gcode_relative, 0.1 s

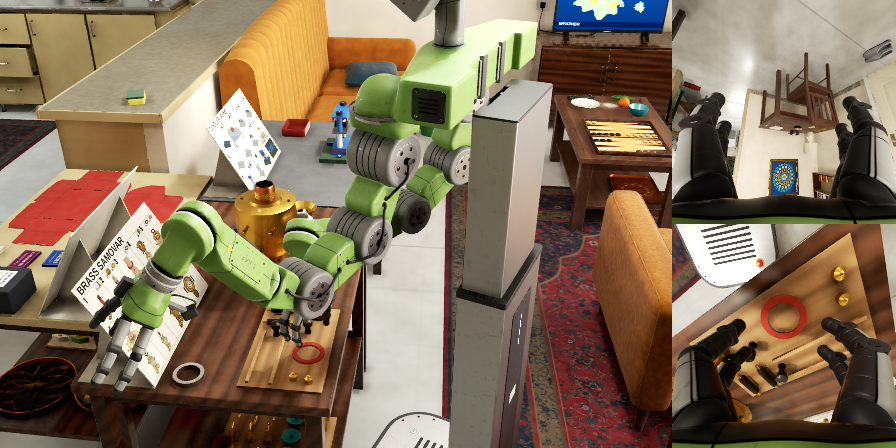R 286 233 86, 0 0 -100, 14 99 0, 84, tips 19 -50 147, 18 50 147, -18 49 147, -18 -50 147. L 312 773 395, 42 48 -77, -75 66 0, 126, tips 18 74 146, 18 -74 147, -18 -74 147, -18 74 147. Base. Camera -454 1331 1111, 45 -75 -49, -86 -50 -2

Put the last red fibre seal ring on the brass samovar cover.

T1 G91 G1 X0.0 Y0.2 Z-10.1 A0.0 B0.0 C0.0 S84.1
